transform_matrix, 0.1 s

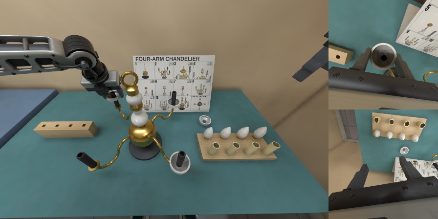R 363 -352 358, 20 -8 -98, -32 94 -14, 76. L 490 215 184, 38 5 -92, 12 -99 0, 58. Base. Head 0 46. Camera 121 0 476, 70 0 -72, 0 -100 0
right matrix: -0.928 -0.316 0.197 0.363 -0.337 0.938 -0.084 -0.352 -0.158 -0.144 -0.977 0.358; gripper: 0.076
left matrix: 0.917 0.121 0.380 0.490 0.112 -0.993 0.047 0.215 0.383 0.000 -0.924 0.184; gripper: 0.058
base: 0.000 0.000 0.000
head: -0.001 0.800

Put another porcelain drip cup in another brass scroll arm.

left matrix: 0.916 0.121 0.383 0.490 0.111 -0.993 0.046 0.215 0.385 0.000 -0.923 0.160; gripper: 0.048
head: 0.001 0.797
